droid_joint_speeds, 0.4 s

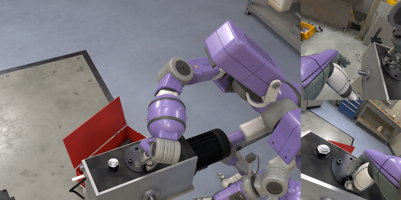R joints 158 -5 -110 64 105 -115 159, 611 -2 645, 0 1 -100, -15 -99 -1, 13, tips 15 33 125, 24 61 126, 6 60 126, -10 40 66. L joints 58 71 11 144 80 -75 96, 489 177 676, 7 -74 -66, -91 -33 27, 96, tips 15 12 123, 21 -106 124, 4 -106 125, -13 -107 122. Torso joints 5. Camera 959 648 1690, -33 -62 -71, -90 43 4

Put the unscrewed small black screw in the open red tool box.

[0.09, 0.30, 0.13, 0.78, -0.54, 0.32, -0.74, 1.00, 0.002, 0.013, -0.005, 0.001, -0.010, -0.001, 0.000, -0.007, -0.001, 0.000, 0.000, 0.000, 0.00, 0.00, 0.00, 0.00, 0.00, 0.00, 0.00, 0.00, 0.000, 0.000, 0.000, 0.000, 0.000, 0.000, 0.000, 0.000, 0.000, 0.000, 0.000, 0.000, -0.003]
